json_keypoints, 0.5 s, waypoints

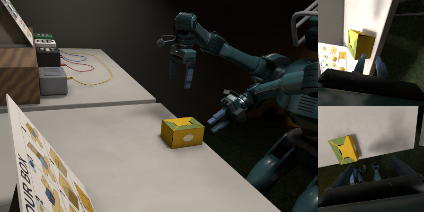R 557 -153 184, 0 0 -100, 1 -100 0, 110. L 468 -27 48, 84 1 -55, -55 -1 -84, 30. Base. Camera 1059 760 474, -40 -85 -36, -92 39 9
{"right": {"points": [556.7, -152.9, 303.7, 556.1, -88.5, 183.5, 557.2, -218.2, 184.0]}, "left": {"points": [367.3, -28.1, 113.7, 454.1, -27.3, 27.1, 481.4, -27.0, 68.9]}, "base": [0.0, 0.0, 0.000]}

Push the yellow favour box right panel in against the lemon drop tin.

{"left": {"points": [347.0, -9.2, 150.9, 417.0, -8.6, 43.1, 471.1, -8.1, 117.6]}, "base": [0.1, 0.0, 0.000]}
